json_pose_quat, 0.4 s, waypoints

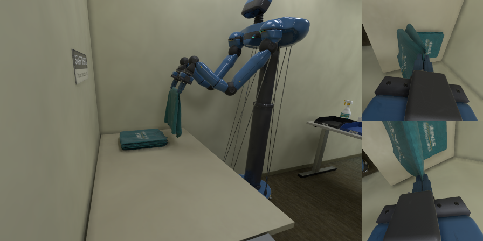R 657 -131 419, 43 0 -90, 90 1 43, 6. L 655 97 417, 43 0 -90, 90 1 43, 7. Base. Camera 975 1363 571, -25 -93 -27, -97 25 3
{"right": {"position": [0.657, -0.131, 0.419], "rotation": [0.155, 0.686, 0.694, 0.154], "gripper": 0.006}, "left": {"position": [0.655, 0.097, 0.417], "rotation": [0.156, 0.685, 0.694, 0.154], "gripper": 0.007}, "base": [0.000, 0.000, 0.000]}

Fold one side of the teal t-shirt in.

{"right": {"position": [0.653, -0.117, 0.427], "rotation": [0.170, 0.686, 0.687, 0.171], "gripper": 0.004}, "left": {"position": [0.653, 0.113, 0.425], "rotation": [0.171, 0.687, 0.685, 0.172], "gripper": 0.004}}
